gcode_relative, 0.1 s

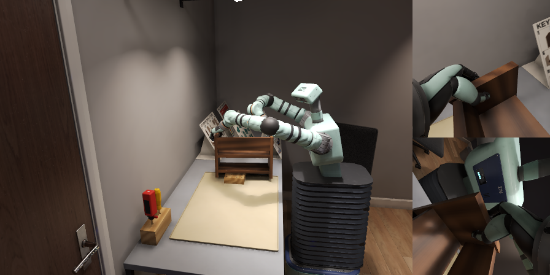R 346 60 254, -4 42 -91, -100 -10 0, 12, tips 12 26 104, 16 50 106, 3 51 106. L 671 95 253, 4 -42 -91, -99 -10 1, 12, tips 12 -29 104, 17 -53 106, 4 -54 105. Base. Camera 345 1796 821, 21 -93 -31, -98 -21 -4

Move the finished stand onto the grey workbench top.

T1 G91 G1 X0.8 Y-8.0 Z0.6 A0.0 B-0.3 C-0.9 S0.2
T2 G91 G1 X0.0 Y-9.4 Z0.4 A0.4 B0.2 C-0.5 S0.3
T2 M100 (thumb) 1.4 0.7 0.9
